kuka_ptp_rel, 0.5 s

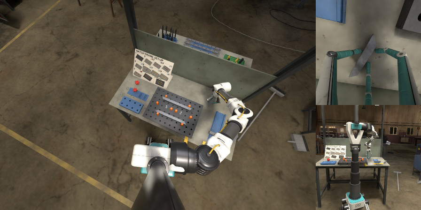R joints 69 48 -104 61 92 -57 -39, 596 -496 838, 0 0 -100, 60 80 0, 49, tips 0 -31 199, 26 15 199, -26 15 199. Torso joints 545. Base. Camera 31 -6 2044, 36 4 -93, 11 -99 -1

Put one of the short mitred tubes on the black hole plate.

PTP_REL {A1 -0.03, A2 0.00, A3 0.05, A4 -0.02, A5 -0.02, A6 -0.02, A7 -0.01}
GRIP(44.2)
SET_thumb({thumb_x 0.0, thumb_y 5.0, thumb_z -0.2})
SET_index({index_x -5.4, index_y -3.1, index_z -0.1})
SET_middle({middle_x 5.4, middle_y -3.1, middle_z -0.1})
